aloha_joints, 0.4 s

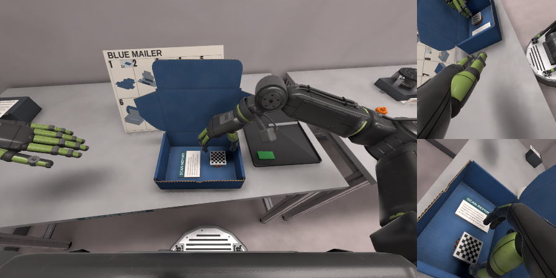R joints 76 40 -74 117 93 -65 -16, 375 -33 908, 0 0 -100, 3 100 0, 72, tips 15 3 125, 24 90 125, 6 90 125, -10 40 66, -21 39 60. L joints 129 104 -104 115 117 -98 -50, 272 416 984, -5 13 -99, -34 93 14, 29, tips 55 -104 74, 27 -143 97, 4 -153 102, -17 -145 98, -40 -122 85. Torso joints 349. Base. Head 0 52. Camera 96 2 1310, 61 0 -79, 0 -100 0
[2.259, 1.818, -1.822, 2.014, 2.033, -1.714, -0.872, 0.30, 0.055, -0.104, 0.074, 0.027, -0.143, 0.097, 0.004, -0.153, 0.102, -0.017, -0.145, 0.098, -0.040, -0.122, 0.085, 1.321, 0.707, -1.284, 2.035, 1.622, -1.138, -0.275, 0.75, 0.015, 0.003, 0.125, 0.024, 0.090, 0.125, 0.006, 0.090, 0.125, -0.010, 0.040, 0.066, -0.021, 0.039, 0.060, 0.349, 0.000, 0.000, 0.000, -0.001, 0.908]

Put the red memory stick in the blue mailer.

[2.260, 1.817, -1.821, 2.014, 2.034, -1.715, -0.871, 0.30, 0.055, -0.104, 0.074, 0.027, -0.143, 0.097, 0.003, -0.152, 0.103, -0.017, -0.145, 0.098, -0.040, -0.122, 0.085, 1.360, 0.944, -1.205, 2.156, 1.673, -1.161, -0.163, 0.75, 0.015, 0.003, 0.125, 0.023, 0.090, 0.125, 0.006, 0.090, 0.125, -0.010, 0.040, 0.066, -0.021, 0.039, 0.060, 0.348, 0.000, 0.000, 0.000, -0.001, 0.908]
